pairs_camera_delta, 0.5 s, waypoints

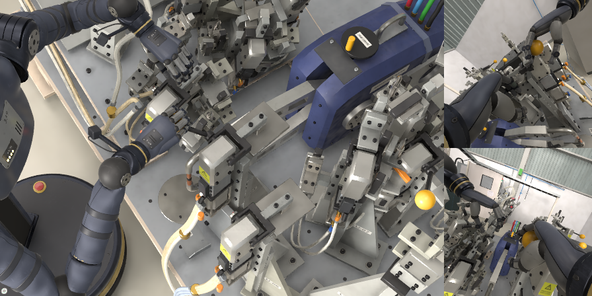R -130 -68 1591, 23 -24 94, 70 -63 -34, 44, tips 15 16 125, 21 75 126, 4 75 125, -12 76 122, -27 84 111. L -124 -181 1660, 28 63 73, -70 -38 60, 35, tips 15 -22 125, 21 -72 125, 4 -72 125, -12 -73 122, -28 -75 109. Camera 2157, 2 -42 -91

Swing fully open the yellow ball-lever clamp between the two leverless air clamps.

R: position x=-13 y=+24 z=+25 rotation rx=+9.5 ry=+9.3 rz=-4.6 grip=-9 thumb thumb_x=+0 thumb_y=+9 thumb_z=+0 index index_x=+0 index_y=-2 index_z=+0 middle middle_x=+0 middle_y=+1 middle_z=+0 ring ring_x=+0 ring_y=-1 ring_z=+0 little little_x=-1 little_y=+7 little_z=-2 | L: position x=+0 y=+0 z=+0 thumb thumb_x=+0 thumb_y=+0 thumb_z=+0 index index_x=+0 index_y=+0 index_z=+0 middle middle_x=+0 middle_y=+0 middle_z=+0 ring ring_x=+0 ring_y=+0 ring_z=+0 little little_x=+0 little_y=+0 little_z=+0
